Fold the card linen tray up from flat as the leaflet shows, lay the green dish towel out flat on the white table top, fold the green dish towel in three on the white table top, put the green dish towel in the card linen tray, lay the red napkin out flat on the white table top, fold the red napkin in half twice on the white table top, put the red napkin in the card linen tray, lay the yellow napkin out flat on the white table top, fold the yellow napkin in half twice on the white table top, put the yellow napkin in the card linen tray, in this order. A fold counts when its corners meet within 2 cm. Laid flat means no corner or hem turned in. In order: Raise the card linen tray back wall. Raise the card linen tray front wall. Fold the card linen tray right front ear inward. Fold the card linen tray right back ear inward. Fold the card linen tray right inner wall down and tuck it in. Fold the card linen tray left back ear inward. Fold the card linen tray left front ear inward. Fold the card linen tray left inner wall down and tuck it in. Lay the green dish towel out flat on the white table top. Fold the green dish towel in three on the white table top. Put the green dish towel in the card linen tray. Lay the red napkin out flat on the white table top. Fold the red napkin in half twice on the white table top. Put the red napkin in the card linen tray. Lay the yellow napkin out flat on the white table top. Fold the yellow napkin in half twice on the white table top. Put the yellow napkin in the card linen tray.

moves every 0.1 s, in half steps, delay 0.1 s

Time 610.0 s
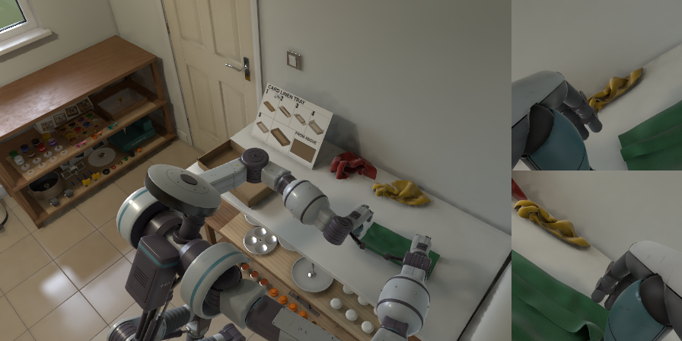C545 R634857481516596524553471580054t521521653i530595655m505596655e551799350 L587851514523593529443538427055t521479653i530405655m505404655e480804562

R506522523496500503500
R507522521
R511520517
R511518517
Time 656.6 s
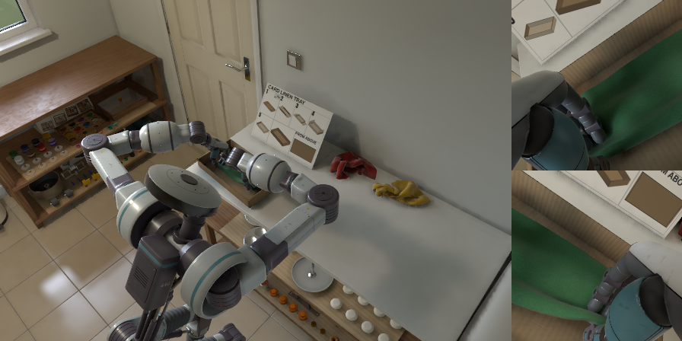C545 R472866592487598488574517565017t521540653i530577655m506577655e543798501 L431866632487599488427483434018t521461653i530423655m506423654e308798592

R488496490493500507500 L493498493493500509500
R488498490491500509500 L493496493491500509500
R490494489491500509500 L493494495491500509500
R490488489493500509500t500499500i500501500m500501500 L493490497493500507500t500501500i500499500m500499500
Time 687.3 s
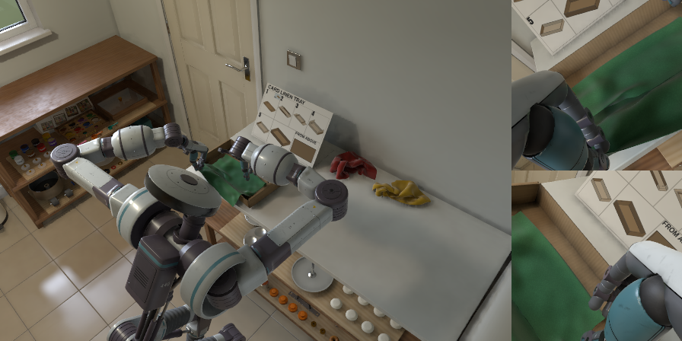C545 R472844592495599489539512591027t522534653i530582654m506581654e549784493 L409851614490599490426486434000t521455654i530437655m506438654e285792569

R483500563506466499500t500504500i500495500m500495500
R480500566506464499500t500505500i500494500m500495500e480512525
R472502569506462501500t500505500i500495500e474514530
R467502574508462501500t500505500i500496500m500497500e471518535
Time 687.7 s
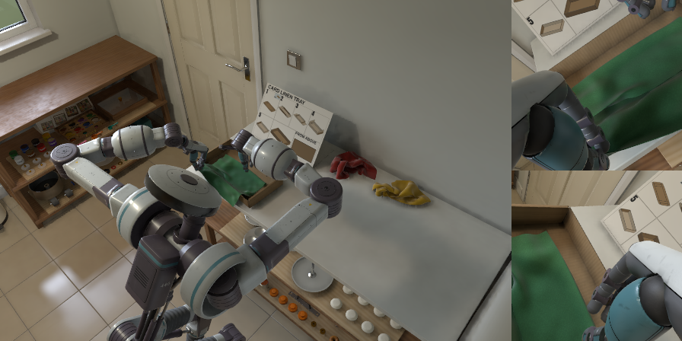C545 R468844605499600491515509598015t521540653i530576655m506575655e545787498 L409851614490599490426486434000t521455654i530437655m506438654e285791569

R461508579508462501500t500504499i500497499m500498499e462526542
R460512581507464503500t501508498i500494499m500496499e458528545
R459512579507464503500t500499500i500499500m500499500e456528543
R460518571507466503500t500503500i500498500m500499500e456534541
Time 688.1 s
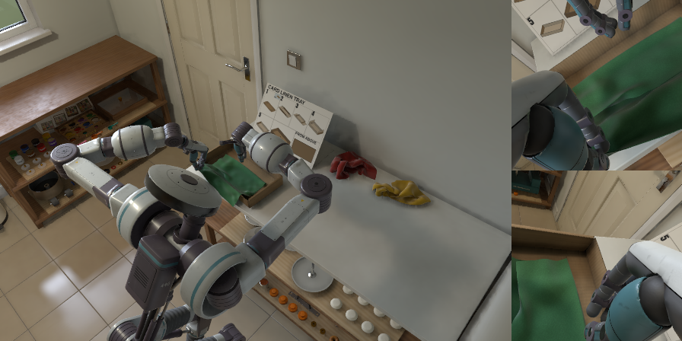C545 R461846622500600494489506599004t522546652i530570654m506571654e537790507 L409851614490599490426486434000t521455654i530437655m506438654e285791569

R463516564508468501500t499497501i500501500e455530537
R464520556506470501500t500499500i500499500e456532533
R468524545506472501500t500505499i500496499m500498500e462534528
R471526535506474501500t500502500i501500500m501500500e469532523
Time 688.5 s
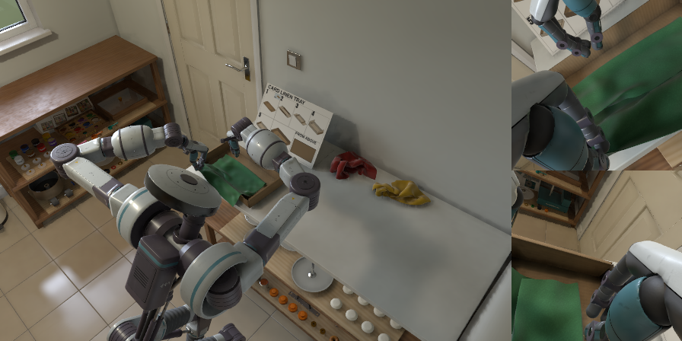C545 R453849634501600498466503594005t521545653i530570654m506571654e527796515 L409851614490599490426486434000t521455654i530437655m506438654e285791569

R478528528504482501500t501507498i500497499m500498499
R481534521502490502500t500498501i500502501m500500501
R486542516m500500501
R487548510
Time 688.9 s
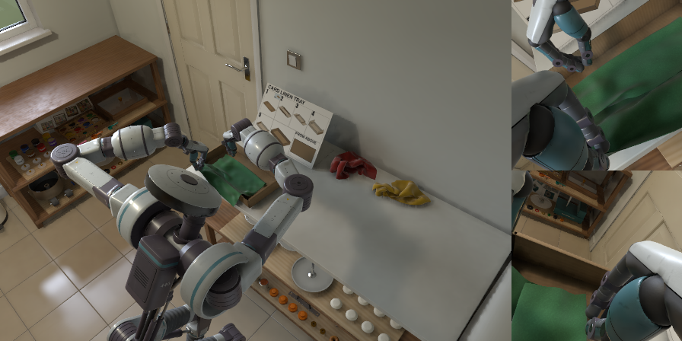C545 R449856640500600500456500590001t522548652i530569654m506570654e521803520 L409851614490599490426486434000t521455654i530437655m506438654e285792569

R495540505
R498528502
R500518500
R498518498e500504500
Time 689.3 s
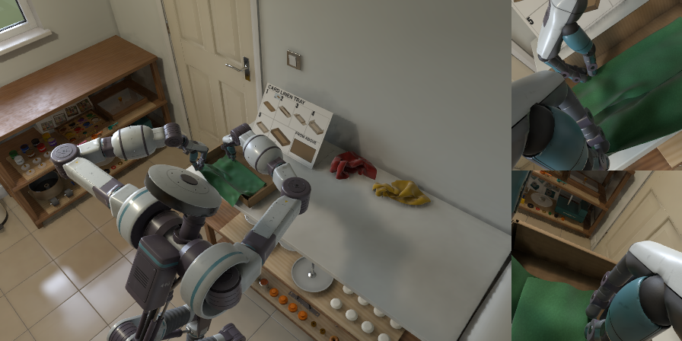C545 R448863641500600500456500590003t522546653i530570655m506570655e519808521 L409851614490599490426486434000t521455654i530437655m506438654e285792569

R500518500e500502500
R500518500
R500512500
hold
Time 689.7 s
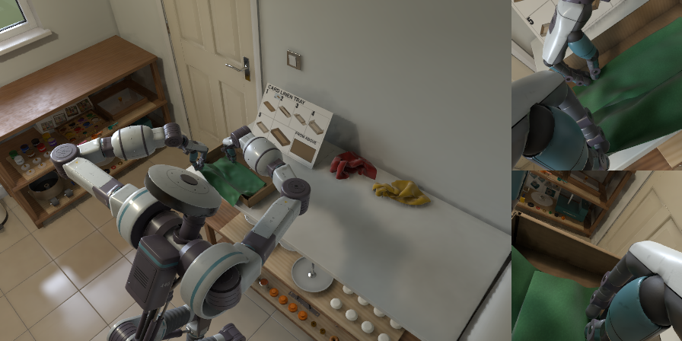C545 R447866641500600500456500590003t522546653i530569654m506570655e519809520 L409851614490599490426486434000t521455654i530437655m506438654e285792569

hold
Ri500502501
Rt499499500i500503501
hold
Ri500504501
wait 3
Ri500503501
R502502500
Rt500501500i500504501
hold
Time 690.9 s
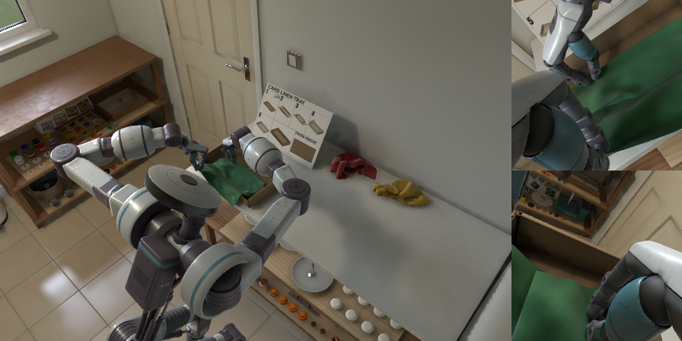C545 R447866641500600500456500590004t521545653i530570655m506570655e519809520 L409851614490599490426486434000t521455654i530437655m506438654e285792569

Ri500502500
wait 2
R503502504
R507502505i501500500
R507502507i500499500
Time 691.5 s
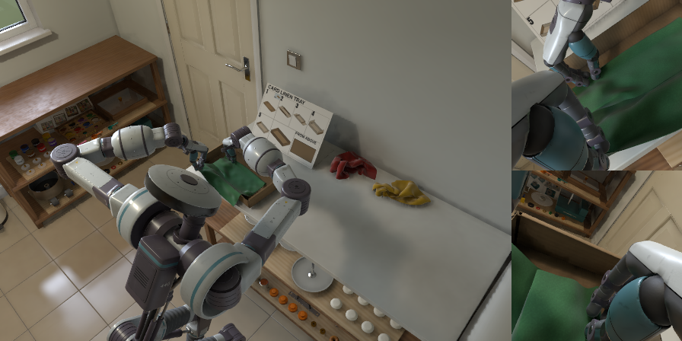C545 R447866641500600500456500590004t521546653i530572655m506570655e519809520 L409851614490599490426486434000t521455654i530437655m506438654e285792569

R507502507i500499500
R507502507t500499500i500499500
R507502507i500499500
R507502507
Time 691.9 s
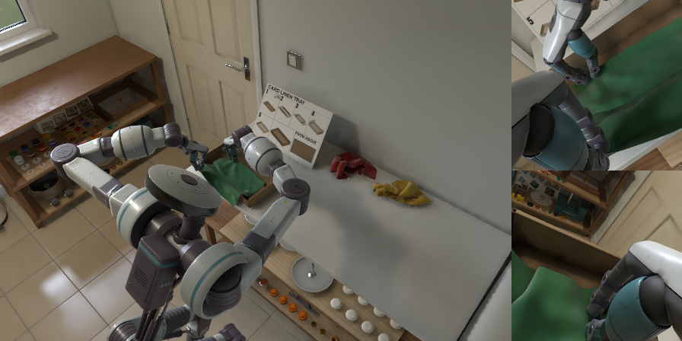C545 R449866642500600500456500590004t521546653i530571655m506570655e518809521 L409851614490599490426486434000t521455654i530437655m506438654e285792569

R507500507
R507502505
R507502505
R507502505
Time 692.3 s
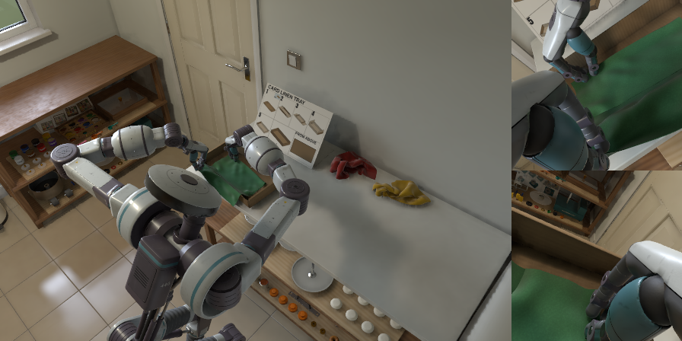C545 R450867644500600500456500590004t521546653i530571655m506570655e518810521 L409851614490599490426486434000t521455654i530437655m506438654e285792569

R507502507
R505504507
R505504507
R507502505
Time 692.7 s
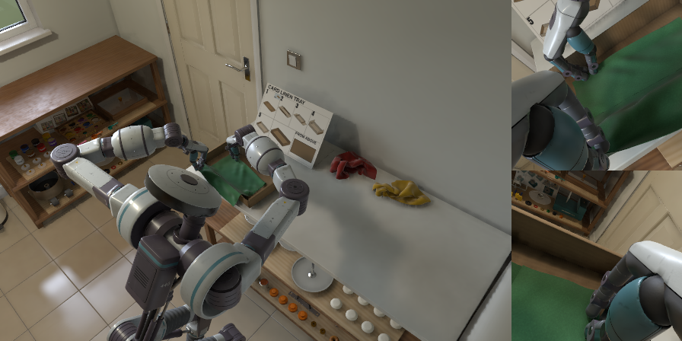C545 R452867645500600500456500590004t521545653i530570655m506570655e517810521 L409851614490599490426486434000t521455654i530437655m506438654e285792569

R509504505
hold
hold
hold
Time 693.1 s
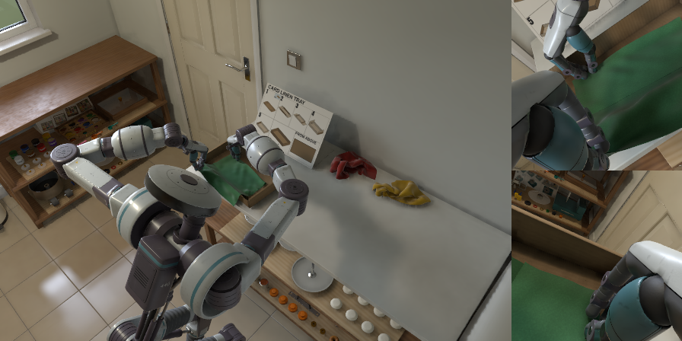C545 R453867646500600500456500590004t522545653i530570655m506570655e517811521 L409851614490599490426486434000t521455654i530437655m506438654e285792569

hold
Rt500501500
hold
Rt499501500 L498502498
L495504497
Rt499500500 L495504495
L495504497
L495502497498500502500
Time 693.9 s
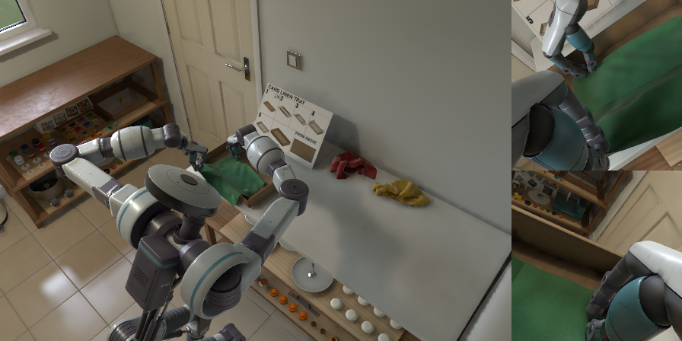C545 R453867646500600500456500590004t521546653i530570655m506570655e517811521 L409852613490599490426486434000t521455654i530437655m506438654e285791568

L493502497
Ri499500500 L493502495
L493504495
L495504495
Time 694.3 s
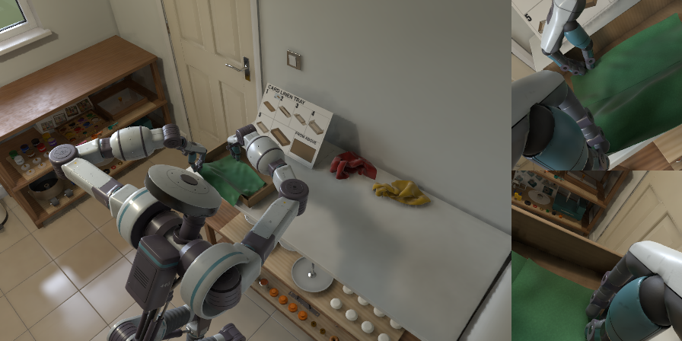C545 R453867646500600500456500590004t521546653i530570655m506570655e517811521 L407852613489599490426485434000t521455654i530437655m506438654e284791567

L495504497
L495504497498500502500
Ri501501500 L495504497
L497504496
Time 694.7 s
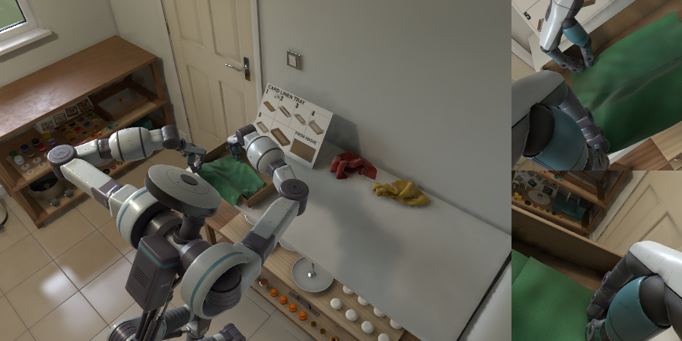C545 R453867646500600500456500590003t521546653i529570655m506570655e517811521 L406853612488599489427484434000t521455654i530437655m506438654e283791566

L495502495
Rt499499499 L495502495
L495504497498500500500
L495504497
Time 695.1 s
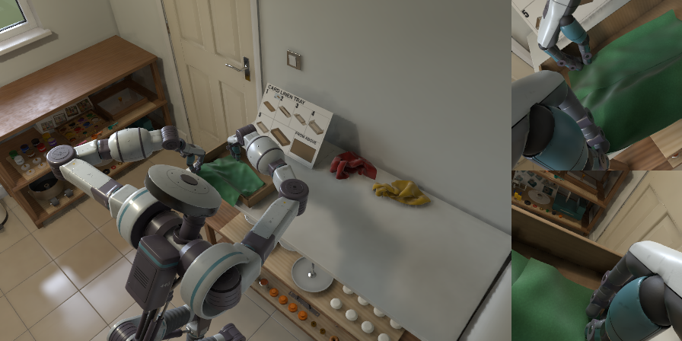C545 R453867646500600500456500590004t521546653i530570654m506570655e517811521 L405853611488599489427484434000t521455654i530437655m506438654e283790566

Rt500499500
R500502500t501501500i500499500m500498499 L498500498500500502500
Rt501506499i500496499m500497499
Rt501511497i500493498m500496498
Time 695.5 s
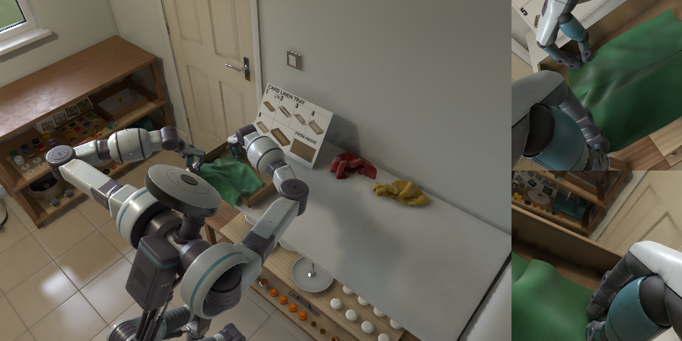C545 R453868646500600500456500590004t521545652i530570654m506570655e517811521 L405854610487599488427483434000t521455654i530437655m506438654e282790565

Rt501510497m500496498
Rt501505498m500498499
Rt500494502i500504501m500504501
Ri499505502
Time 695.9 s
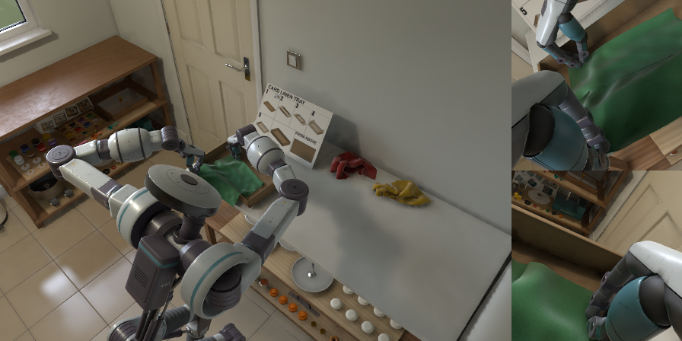C545 R453868646500600500456500590000t522552651i530567654m506565653e517811521 L405854610487598488427483434000t521455654i530437655m506438654e282790565

Ri499505502
Ri500505502
Ri500504501
hold
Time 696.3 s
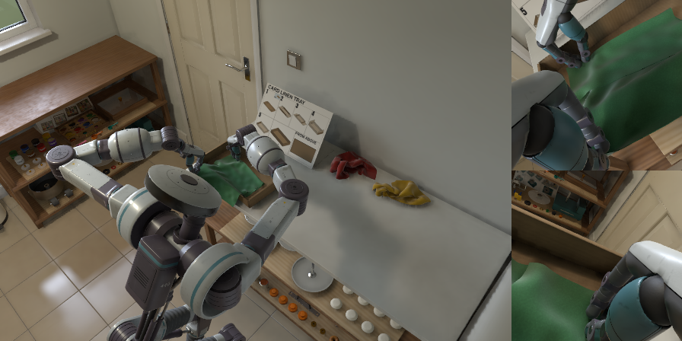C545 R453867646500600500456500590003t522546653i529570655m506570654e517811521 L405854610487598488427483434000t521455654i530437655m506438654e282790565

hold
hold
hold
Ri501503500
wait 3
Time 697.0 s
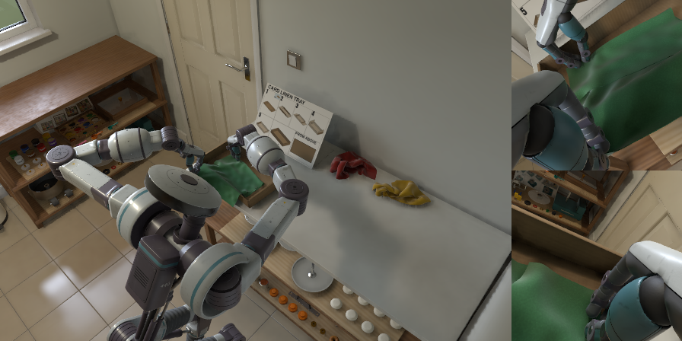C545 R453868646500600500456500590004t522546653i530571654m506570654e517811521 L405854610487598488427483434000t521455654i530437655m506438654e282790565

hold
hold
Rt499499501i500501501
hold
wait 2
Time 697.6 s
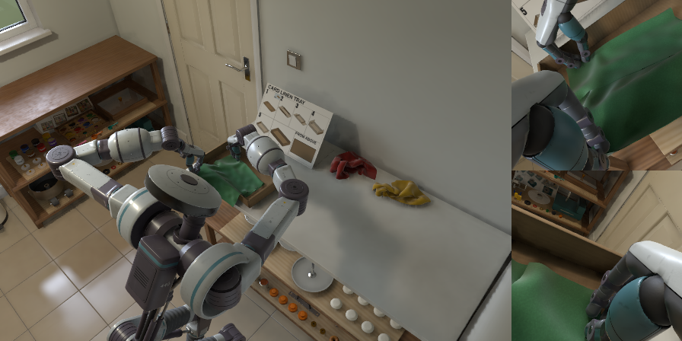C545 R453867646500600500456500590004t521546654i530571655m506570654e517811521 L405854610487598488427483434000t521455654i530437655m506438654e282790565

Rt499498500i500501501
hold
hold
Rt500499500
hold
Ri500501500
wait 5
Ri499502500
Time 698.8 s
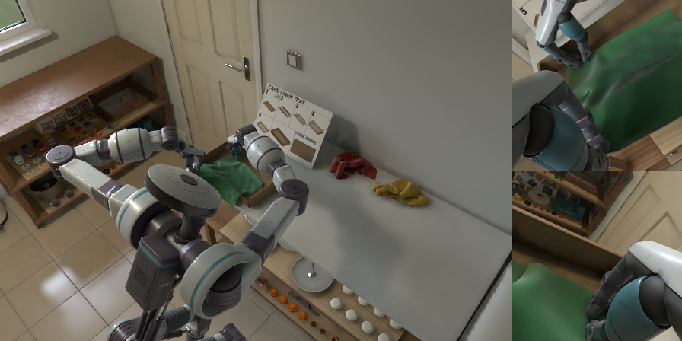C545 R453867646500600500456500590004t521545653i530570655m506570654e517811521 L405854610487598488427483434000t521455654i530437655m506438654e282790565

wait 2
Rt501500500i500501500
hold
R498494500
R494484501i501500500
R488480500500496500500
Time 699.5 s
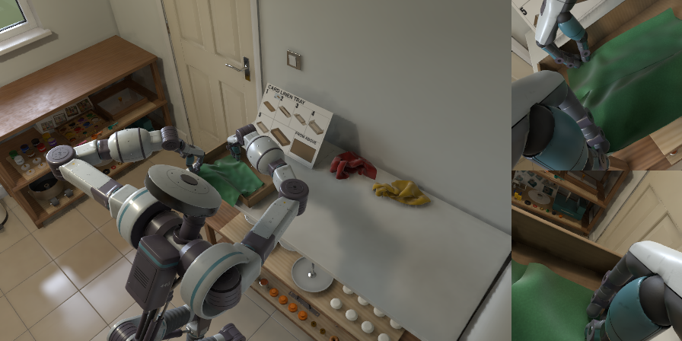C545 R453867646500600500456500590005t522546653i529571654m506570654e517811521 L405854610487598488427483434000t521455654i530437655m506438654e282790565

R483484496500494500500
R475492496500488500500i500499500
R465496497500482500500
R459500496500480500500
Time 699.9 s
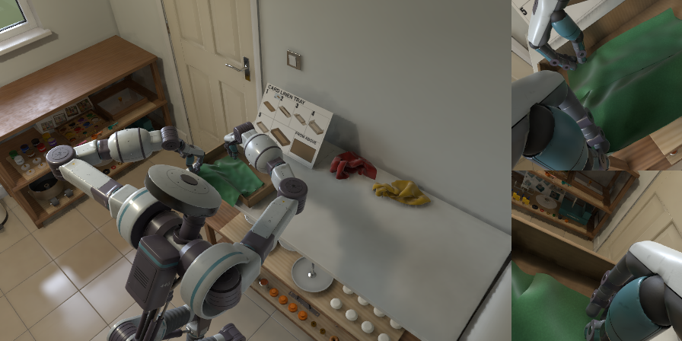C545 R449864645500600500450500587004t522545653i530571654m506570654e515810522 L405854610487598488427483434000t521455654i530437655m506438654e282790565

R456502492500480500500
R464504489500484500500e485502506
R472504488500488500500e492500503 Le500504500
R480508487
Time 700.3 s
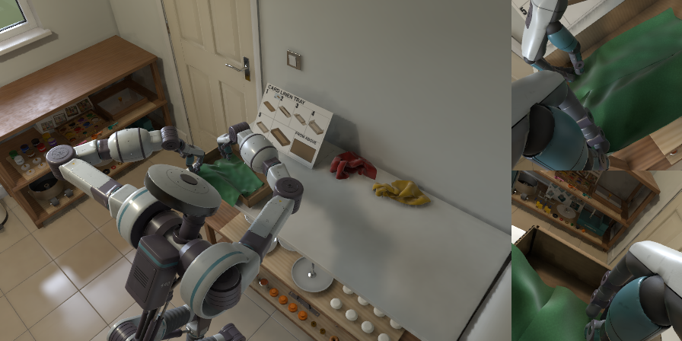C545 R441864644500600500440500580004t522545653i530570654m506570654e511811524 L404854610487598488427483434000t521455654i530437655m506438654e282790565

R483516484
R488512490
R491506491
R493500493
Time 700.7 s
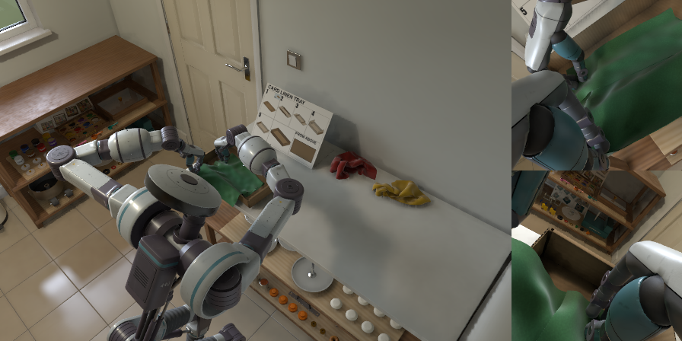C545 R438867641500600500438500579004t522545653i530570654m506570654e512812524 L405854610487598488427483434000t521455654i530437655m506438654e282791565

R495498493
R495500495
R493502493
R491502493
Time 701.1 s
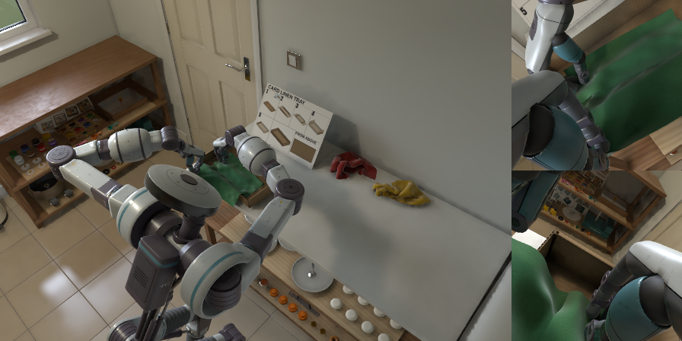C545 R436867640500600500438500579004t522545653i530570654m506570654e512812524 L405854610487598488427483434000t521455654i530437655m506438654e282791565

R489500492
R488500490
R488500490
R488500490
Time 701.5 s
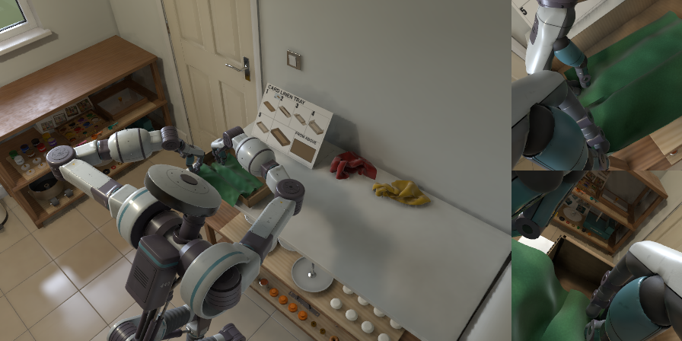C545 R434867638500600500438500579004t522545653i530570654m506570654e513813523 L405854610487598488427483434000t521455654i530437655m506438654e282791565

R488500490
R488500490
R491500491e502492500
R493500493
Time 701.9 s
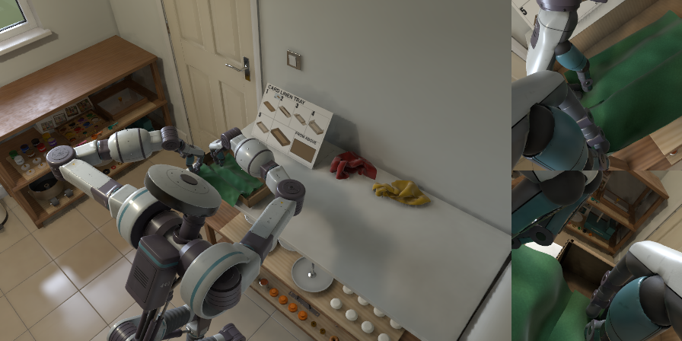C545 R431867636500600500438500579004t522545653i530570654m506570654e513813523 L405854610487598488427483434000t521455654i530437655m506438654e282791565

R495500495
R495504495
R495506497
R498506498
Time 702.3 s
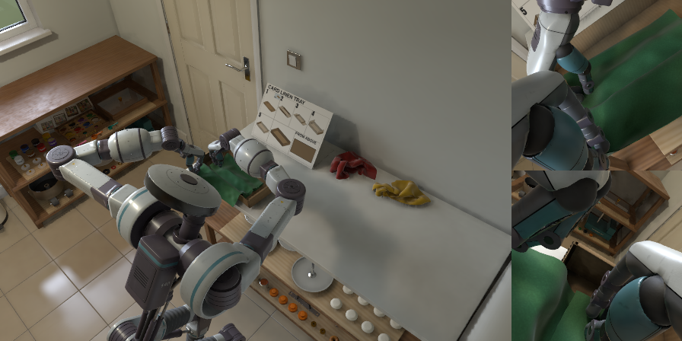C545 R430867635500600500438500579004t522545653i530570654m506570654e514812523 L405854610487598488427483434000t521455654i530437655m506438654e282790565

hold
hold
hold
R502492502
R505480503i500501501m500501501
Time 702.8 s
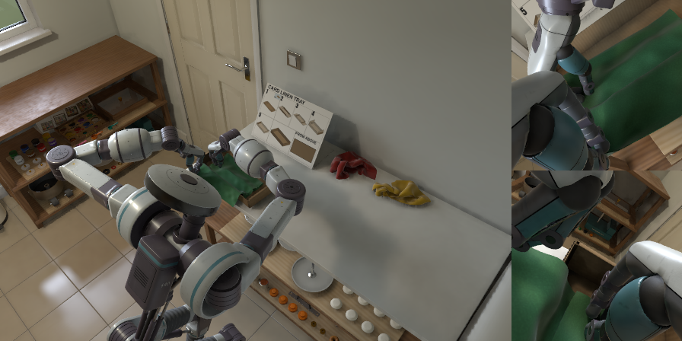C545 R430867635500600500438500579004t522545653i530570654m506570654e514812523 L405854610487598488427483434000t521455654i530437655m506438654e282790565

R507468503500502500500i500501500
R510464502500506500500t500499500i500501500m500501500
R518462499500512500500t500498500i500501500m500501500
R526462498500516500500t500499500
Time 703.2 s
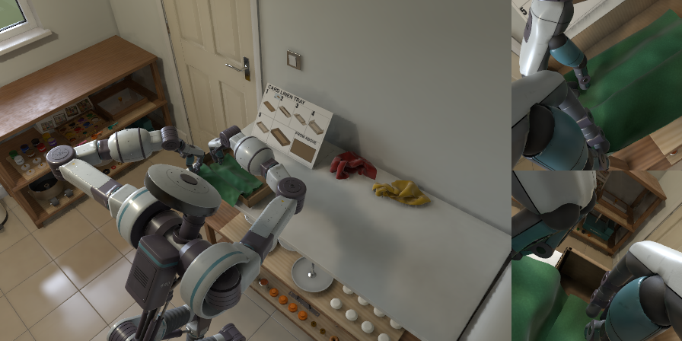C545 R432862635500600500440500580005t522545653i530571655m506571655e514809523 L405854610487598488427483434000t521455654i530437655m506438654e282790565

R532466495500518500500t500498500i500502500m500502500e526466488
R537470492500518500500t500499500i500501500m500501500
R535476493500516500500t500498500i500502500m500503500
R533480493500514500500t500498500i500502500
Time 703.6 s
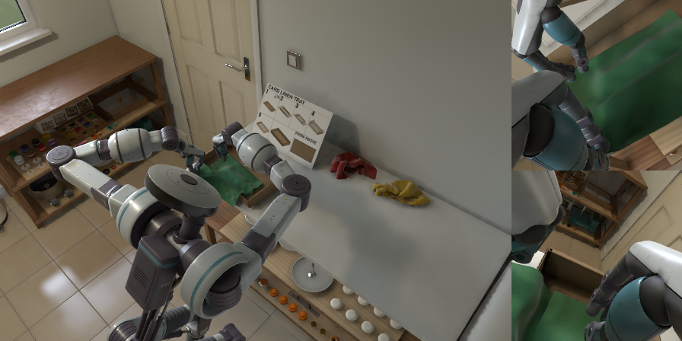C545 R438855634500600500450500587009t522543653i530573655m506573654e520803520 L405854610487598488427483434000t521455654i530437655m506438654e282791565

R522488497
hold
hold
hold
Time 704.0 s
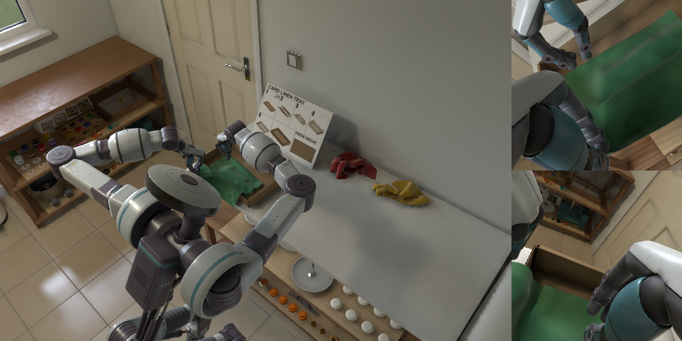C545 R442852633500600501455499589013t521542653i530574655m506575655e523801518 L405854610487598488427483434000t521455654i530437655m506438654e282791565

hold
hold
hold
hold
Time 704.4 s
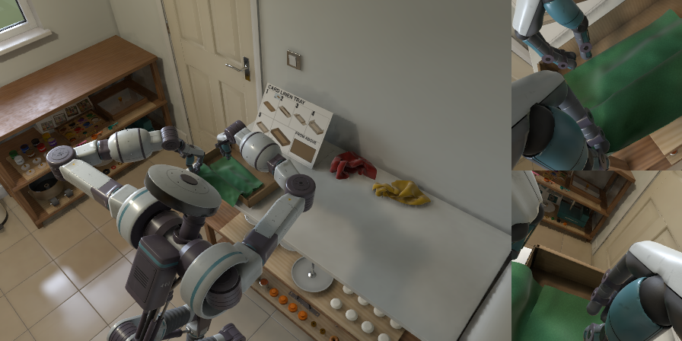C545 R442852633500600500455500589013t521541653i530574655m506575655e523801518 L405854610487598488427483434000t521455654i530437655m506438654e282791565

hold
hold
hold
hold
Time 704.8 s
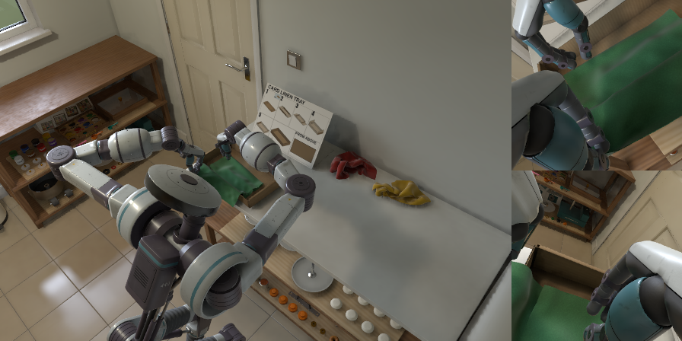C545 R442852633500600500455500589013t521541653i530574655m506575655e523801518 L405854610487598488427483434000t521455654i530437655m506438654e282791565

hold
hold
hold
hold
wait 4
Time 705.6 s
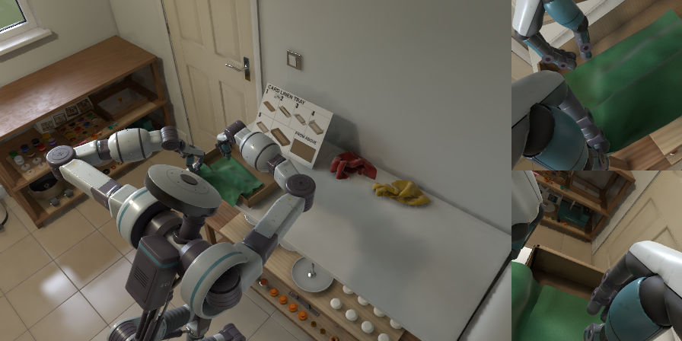C545 R442852633500600500455500589013t521541653i530574655m506575655e523801518 L405854610487598488427483434000t521455654i530437655m506438654e282791565

hold
hold
hold
hold
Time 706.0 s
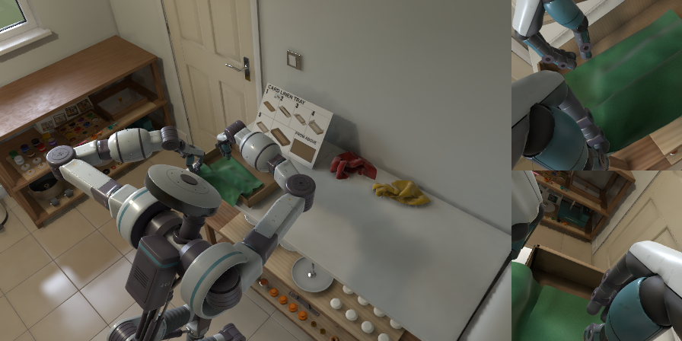C545 R442852633500600500455500589013t521541653i530574655m506575655e523801518 L405854610487598488427483434000t521455654i530437655m506438654e282791565

hold
hold
hold
hold
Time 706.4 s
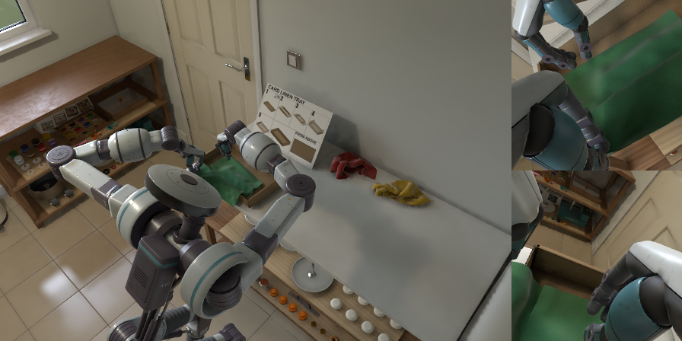C545 R442852633500600500455500589013t521541653i530574655m506575655e523801518 L405854610487598488427483434000t521455654i530437655m506438654e282791565

hold
hold
hold
hold
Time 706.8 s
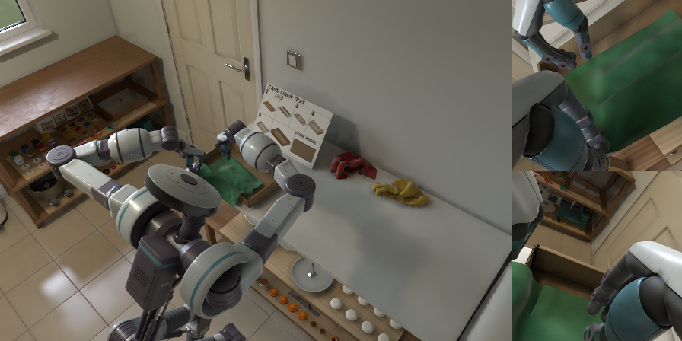C545 R442852633500600500455500589013t521541653i530574655m506575655e523801518 L405854610487598488427483434000t521455654i530437655m506438654e282791565

hold
hold
hold
hold
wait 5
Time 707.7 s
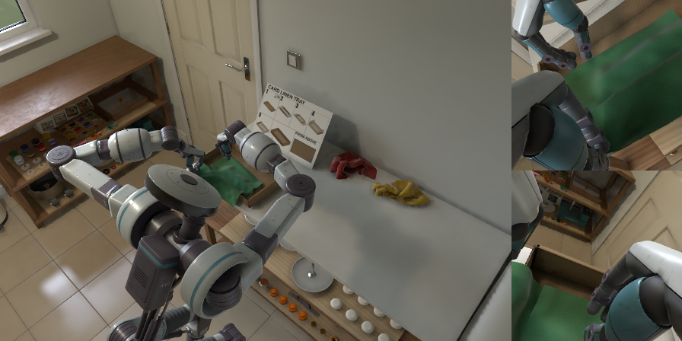C545 R442852633500600500455500589013t521541653i530574655m506575655e523801518 L405854610487598488427483434000t521455654i530437655m506438654e282791565

hold
hold
hold
R516498483500504500500t500501500i500499500m500499500
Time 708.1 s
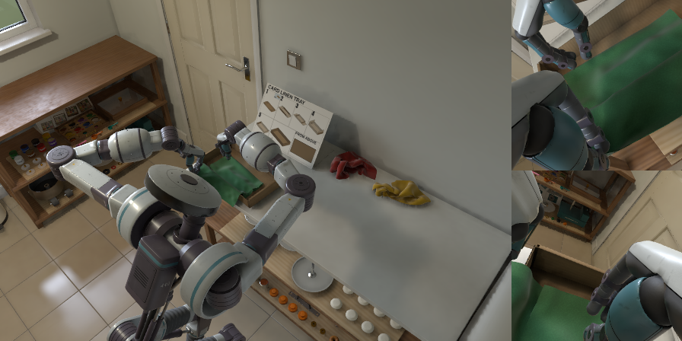C545 R442852633500600500455500589013t521541653i530574655m506575655e523801518 L405854610487598488427483434000t521455654i530437655m506438654e282791565

R531498467500508500500t500502500i500498500m500498500
R544496457500510500500t500504499i500497499m500499499e549490464
R543496453498510500500t500502500i500498500m500499500e549490460
R547498450498510500500t500502500i500498500m500499500e552492456
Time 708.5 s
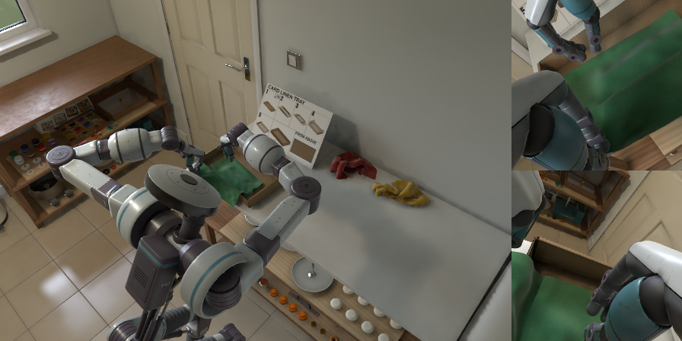C545 R448852628500600501459499591009t521543653i530573655m506573654e529801514 L405854610487598488427483434000t521455654i530437655m506438654e282791565

R550498446498510500500t501506499i500496499m500498500e553494451
R556502441498512500500t500501500i500499500e556496445 L500502500
R558498441500512500500t500502500i500498500e556494443
R556504443500510500500t500505498i500496499m500498499e552500444
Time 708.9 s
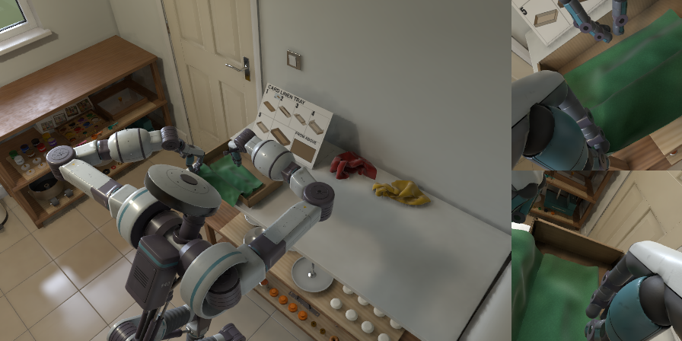C545 R458851617500600500467500594002t522548653i530569654m506572654e540799503 L405854610487598488427483434000t521455654i530437655m506438654e282791565

R553510447498506500500t500499500i499500500m499500500e544504447
R546520455498504500500i500502501m500499501e537508452
R541532461i500503501
R536540468m500499500
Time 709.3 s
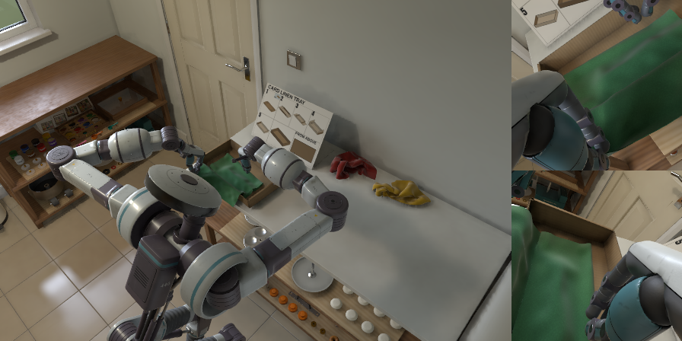C545 R469853606500600501472499596002t522548652i529569654m506571654e550800492 L405854610487598489427483434000t521455654i530437655m506438654e282791565

R531536475
R520530485
R507524493
R500522498
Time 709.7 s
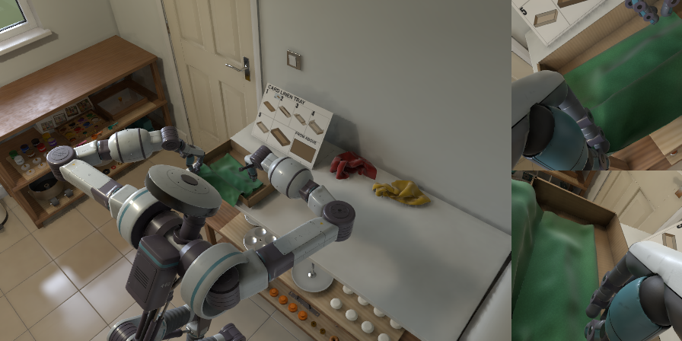C545 R475861600500600500472500596003t522546653i530570655m506570654e555805485 L405854610487598488427483434000t521455654i530437655m506438654e282791565

R498524500
R500522500
R500520500e498504500
R500512500
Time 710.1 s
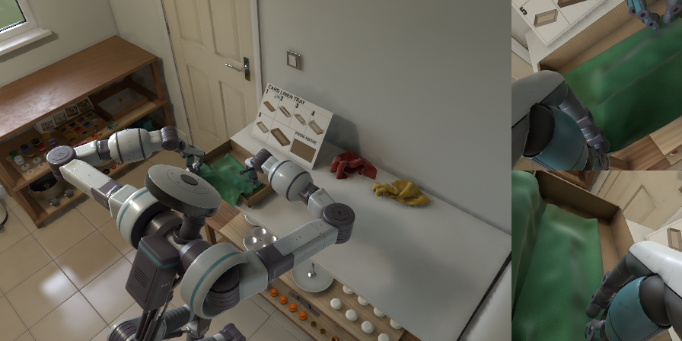C545 R475865600500600500472500596004t522546653i530570655m506570654e554808485 L405854610487598488427483434000t521455654i530437655m506438654e282791565

hold
hold
R500500500
hold
